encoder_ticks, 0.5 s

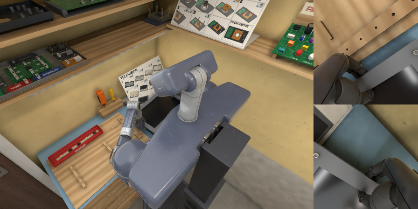R joints 59 55 -45 48 41 -100 61, 461 -481 872, -8 72 -69, -1 -70 -72, 5, tips 16 39 122, 23 60 124, 7 59 124, -10 43 56, -22 42 51. L joints -15 43 -43 66 35 -94 148, 443 -140 861, -1 -72 -70, 8 -70 71, 8, tips 15 -34 124, 23 -58 124, 6 -57 124, -10 -44 56, -22 -41 51. Torso joints 634. Base. Camera -152 334 1828, 49 -50 -72, -72 -70 -1
2721,2670,1539,2598,2516,911,2736,5,16,39,122,23,60,124,7,59,124,-10,43,56,-22,42,51,1879,2533,1561,2803,2448,983,3730,8,15,-34,124,23,-58,124,6,-57,124,-10,-44,56,-22,-41,51,634,0,0,2048

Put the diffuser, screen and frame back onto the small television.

2718,2669,1537,2605,2511,910,2746,0,19,54,117,22,50,121,5,47,118,-10,43,56,-21,42,51,1883,2532,1563,2800,2448,984,3723,0,18,-56,116,21,-45,119,5,-49,119,-10,-44,55,-22,-41,51,635,0,0,2048
